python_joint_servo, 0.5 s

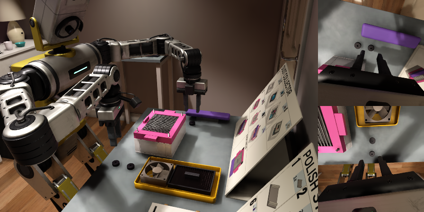R joints 88 41 -80 134 -85 97 -101, 295 -116 906, 0 0 -100, 24 -97 0, 41. L joints 88 48 -86 101 -91 92 144, 454 211 875, 0 0 -100, 100 1 0, 36. Torso joints 327. Base. Camera 710 -734 1351, -35 83 -43, 93 36 -6
right.servo_j([1.529, 0.715, -1.390, 2.331, -1.492, 1.701, -1.762])
right.gripper.move(0.041)
left.servo_j([1.530, 0.834, -1.509, 1.761, -1.590, 1.605, 2.505])
left.gripper.move(0.036)
torso.move(0.327)
base.move(0.000, 0.000, 0.000)

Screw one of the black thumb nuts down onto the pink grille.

right.servo_j([1.426, 0.740, -1.467, 2.376, -1.645, 1.649, -2.035])
right.gripper.move(0.036)
left.servo_j([1.472, 0.829, -1.534, 1.752, -1.642, 1.544, 2.503])
